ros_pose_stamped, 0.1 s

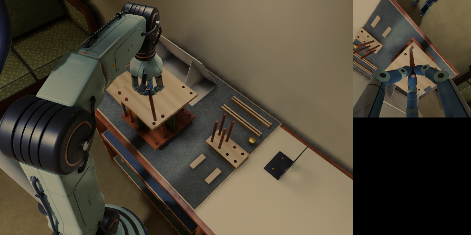R 362 190 1248, 0 0 -100, -26 97 0, 7, tips 0 -10 146, 10 6 148, -10 6 147. Base. Camera 62 -248 1876, 38 40 -83, 73 -69 0
pose: {position: {x: 0.3615, y: 0.1900, z: 1.2477}, orientation: {x: -0.132, y: 0.991, z: -0.001, w: 0.001}}
gripper: {position: 0.0066}
thumb: {thumb_x: 0.0000, thumb_y: -0.0096, thumb_z: 0.1464}
index: {index_x: 0.0101, index_y: 0.0065, index_z: 0.1475}
middle: {middle_x: -0.0105, middle_y: 0.0064, middle_z: 0.1470}
base: {forward: 0.0000, left: 0.0000, turn_left: 0.000}

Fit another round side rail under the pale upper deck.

pose: {position: {x: 0.3626, y: 0.1903, z: 1.2428}, orientation: {x: -0.132, y: 0.991, z: 0.010, w: -0.014}}
gripper: {position: 0.0000}
thumb: {thumb_x: 0.0000, thumb_y: -0.0024, thumb_z: 0.1427}
index: {index_x: -0.0034, index_y: 0.0009, index_z: 0.1401}
middle: {middle_x: 0.0025, middle_y: 0.0011, middle_z: 0.1398}
base: {forward: -0.0001, left: 0.0000, turn_left: 0.000}
